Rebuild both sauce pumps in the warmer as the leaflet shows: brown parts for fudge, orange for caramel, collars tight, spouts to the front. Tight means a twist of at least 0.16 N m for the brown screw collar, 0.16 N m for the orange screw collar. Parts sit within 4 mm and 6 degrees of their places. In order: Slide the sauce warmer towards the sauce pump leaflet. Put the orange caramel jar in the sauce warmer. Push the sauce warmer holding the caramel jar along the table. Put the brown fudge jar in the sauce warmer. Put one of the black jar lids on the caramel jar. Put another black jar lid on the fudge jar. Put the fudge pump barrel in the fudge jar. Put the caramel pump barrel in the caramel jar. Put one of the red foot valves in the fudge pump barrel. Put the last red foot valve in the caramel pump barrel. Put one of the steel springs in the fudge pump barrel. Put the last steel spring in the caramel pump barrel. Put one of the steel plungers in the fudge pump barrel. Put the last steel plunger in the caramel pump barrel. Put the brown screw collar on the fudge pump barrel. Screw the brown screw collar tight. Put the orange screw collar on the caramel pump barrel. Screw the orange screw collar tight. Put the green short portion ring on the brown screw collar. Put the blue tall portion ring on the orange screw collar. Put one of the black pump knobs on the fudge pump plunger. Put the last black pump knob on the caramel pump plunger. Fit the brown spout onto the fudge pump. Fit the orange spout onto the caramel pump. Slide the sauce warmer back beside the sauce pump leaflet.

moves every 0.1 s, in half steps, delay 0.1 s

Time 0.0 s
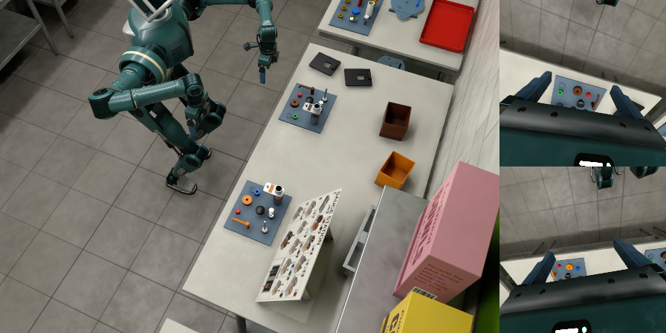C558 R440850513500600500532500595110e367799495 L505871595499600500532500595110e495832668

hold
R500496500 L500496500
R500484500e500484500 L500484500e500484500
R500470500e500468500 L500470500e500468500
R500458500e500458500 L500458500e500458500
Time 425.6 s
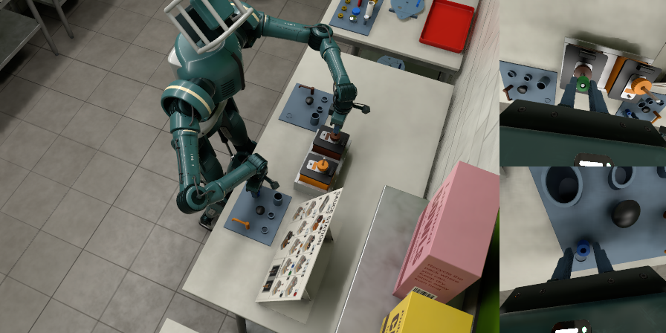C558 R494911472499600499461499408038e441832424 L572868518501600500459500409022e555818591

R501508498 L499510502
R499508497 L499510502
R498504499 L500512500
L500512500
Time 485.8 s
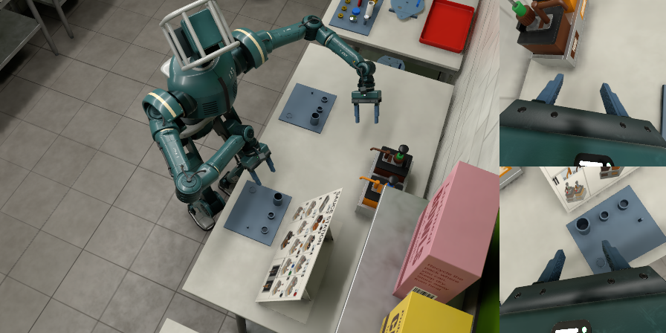C558 R501888474537585463431499428070e434832435 L607887538507572430417543536069e551841630

L510500547500490500500 B497500478
L510500547500492500500 B497499479
L507502544500494500500 B497499480
L506500541500494500500 B498499482
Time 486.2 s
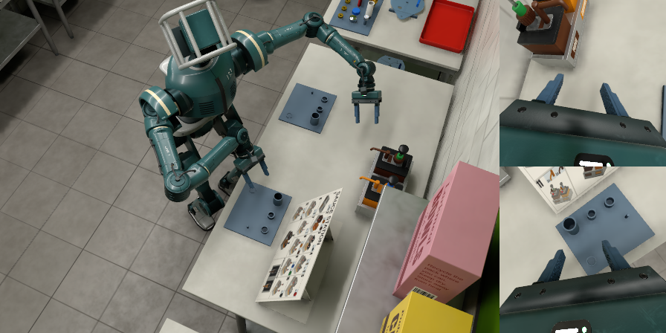C558 R495888471535585461426499433070e425832436 L607887538507571430417543536069e551836630

L510500539500492500500 B498500483
R500500500 L509500536502492501500 B498500483
L507500535500494500500 B498500484
L507500530500496500500 B498499486
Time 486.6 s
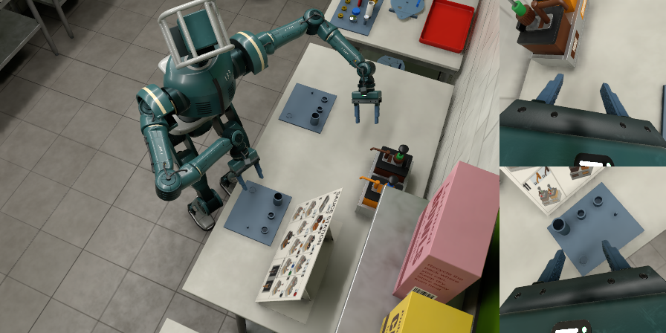C558 R489888468533585459423499437070e418832438 L607887538507572431417543536069e552831629

L504502527499496502500 B498499488
L505500525500496500500 B498499489
L505500521500496500500 B499500491
L504500518500496500500 B499500492
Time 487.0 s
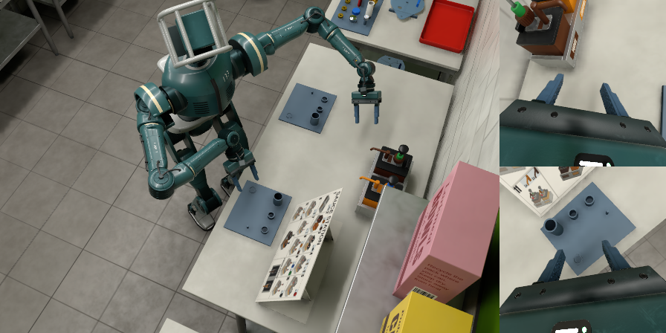C558 R485888467531585458420499440070e413832439 L607887538507571430417543536069e552828627

L503500513 B499500493
L502500510 B499500495
L501500507500498500500 B500500497
hold
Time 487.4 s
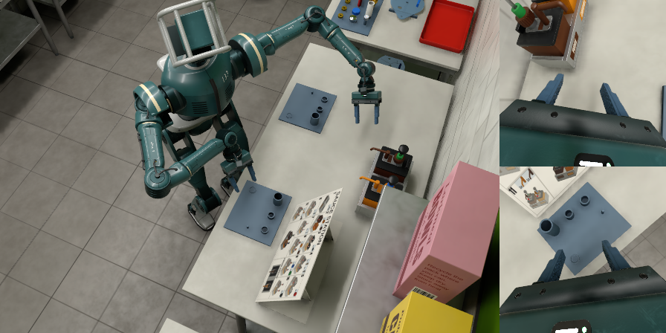C558 R483888466530585457419499441070e411832439 L607887538506571430417543536069e552827627

L501500507 B500500499
L501500512500498500500 B500500497
L502500514 B500500495
L503500517500498500500 B500500493
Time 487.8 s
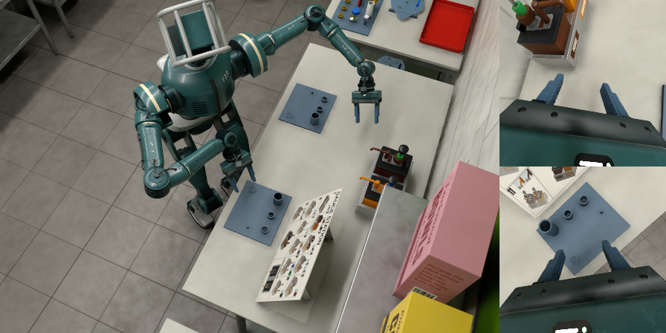C558 R483888466530585457419499441070e411832439 L607887539507571430417543536069e552826627

L503500524500496500500 B500500491
L502500528500496500500 B500501489
L502500532500494500500 B500501486
L502500535500494500500 B500500484
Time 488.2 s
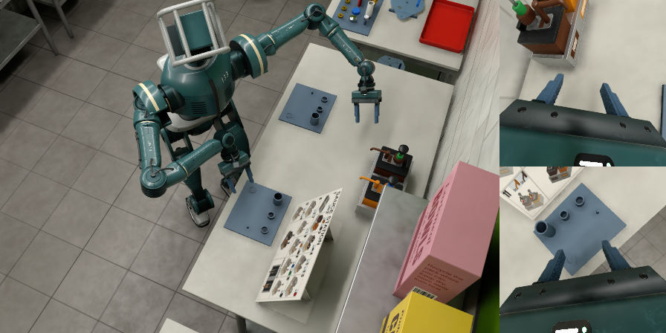C558 R480888464529585456417499444070e406832440 L608887539507571430417543536069e552822626

L502500539502494501500 B500500483
L502500544500492500500 B500501482
L505500547500492500500 B500501480
L505500552500492500500 B500501479
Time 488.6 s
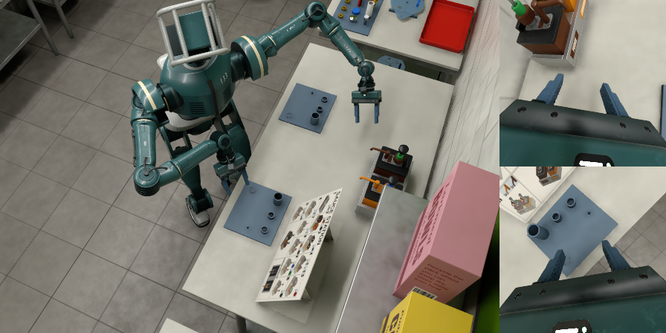C558 R475888462526585454414499449070e400832442 L607887539507571430417543535069e552817623

L502500553500492500500 B500501478
L502500553500490500500 B500501478
L504500554500490500500 B500500477
L503500555500492500500 B501500477
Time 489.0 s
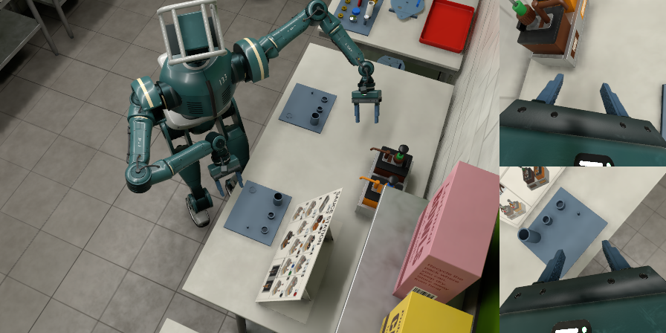C558 R469888460523585453411499455070e392832445 L608887539507571430417543535069e552813620

L503500555500492500500 B501501477
L504500554502490501500 B500501477
L504502554502490501500 B500501477
L502500553500492500500 B500501478
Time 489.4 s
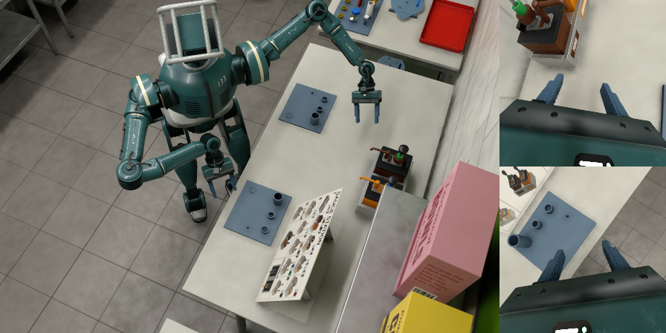C558 R462888458520585451408499461070e385832449 L608887539507572431417542536069e551810617

L504500549500492500500 B500501479
L503500547500492500500 B500501480
L502500544500494500500 B500500481
L502500539500494500500 B500500483
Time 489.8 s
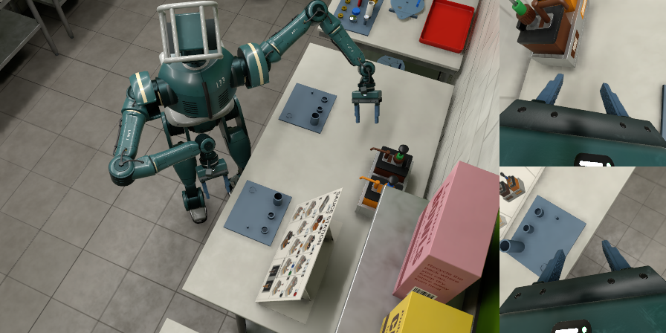C558 R455888457516585450406499467070e378832452 L608887539507571430417543536069e551809614

L502500535500494500500 B500501485
L503500533500494500500 B500501486
L503502529500496500500 B500500488
L502500523500496500500 B500500491
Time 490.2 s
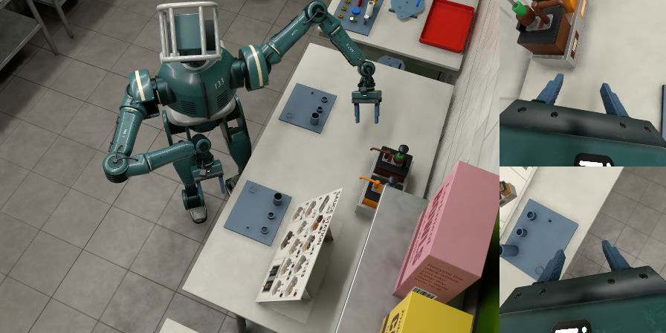C558 R451888456514585449404499472070e374832455 L608887539507571430417543536069e550809613

L501500516 B500500493
L501500512500498500500 B500500495
L502500505 B500500497
hold
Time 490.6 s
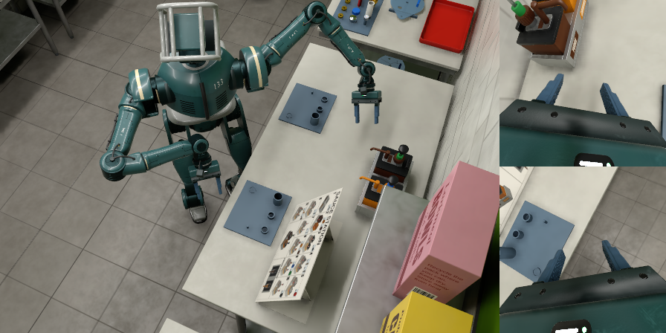C558 R449888456513585449404499473070e372832456 L607887539507571430417543536069e550808612

L500500500
hold
hold
L511504496500500500490
L524510492
